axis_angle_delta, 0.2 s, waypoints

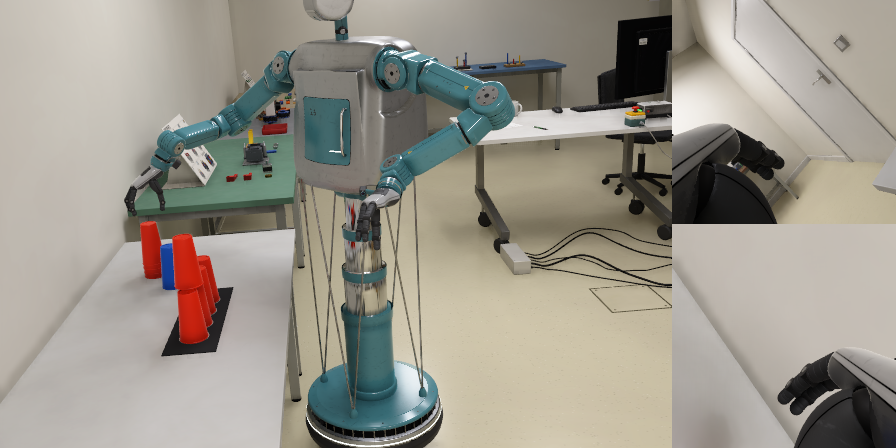R 481 -472 241, 0 0 -100, 91 -42 0, 72, tips 15 3 125, 21 90 126, 4 90 125. L 400 435 293, 45 21 -87, -78 -37 -50, 96, tips 15 12 123, 21 -106 124, 4 -106 125. Base. Camera 1474 1516 826, -64 -71 -30, -72 69 -7

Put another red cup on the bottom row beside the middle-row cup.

right position: -1.1 -3.6 -1.9; rotation: 0.00 0.00 -1.00 1.0; gripper: 7.2; thumb: 0.0 0.0 0.0; index: 0.0 0.0 0.0; middle: 0.0 0.0 0.0
left position: 0.0 0.0 0.0; rotation: 0.61 0.49 0.62 0.1
base: 0.0 0.0 0.0
